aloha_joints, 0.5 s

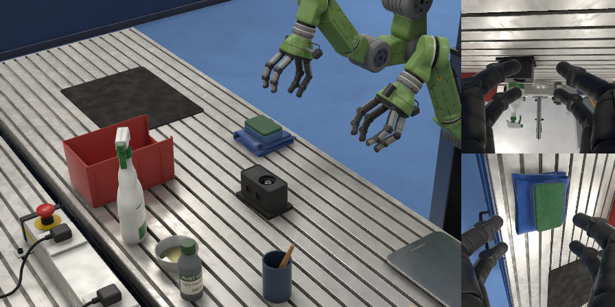R joints -3 -9 96 54 113 156 114, 553 -173 141, 44 3 -90, 90 2 44, 78, tips 18 -47 147, 18 47 147, -18 47 147, -18 -47 147. L joints -4 -8 63 100 123 144 33, 553 161 140, 70 -5 -71, 8 100 0, 39, tips 18 28 147, 18 -28 147, -18 -28 147, -18 28 147. Torso joints 601. Camera 1649 1285 1055, -45 -72 -52, -83 55 -3
[-0.076, -0.132, 1.105, 1.749, 2.144, 2.518, 0.575, 0.31, 0.018, 0.028, 0.147, 0.018, -0.028, 0.147, -0.018, -0.028, 0.147, -0.018, 0.028, 0.147, -0.048, -0.154, 1.684, 0.948, 1.980, 2.725, 1.998, 0.62, 0.018, -0.047, 0.147, 0.018, 0.047, 0.147, -0.018, 0.047, 0.147, -0.018, -0.047, 0.147, 0.601]

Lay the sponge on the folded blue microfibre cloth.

[-0.076, -0.132, 1.105, 1.750, 2.144, 2.518, 0.575, 0.31, 0.018, 0.028, 0.147, 0.018, -0.028, 0.147, -0.018, -0.028, 0.147, -0.018, 0.028, 0.147, -0.051, -0.157, 1.684, 0.954, 1.964, 2.741, 1.987, 0.62, 0.018, -0.047, 0.147, 0.018, 0.047, 0.147, -0.018, 0.048, 0.147, -0.018, -0.047, 0.147, 0.601]
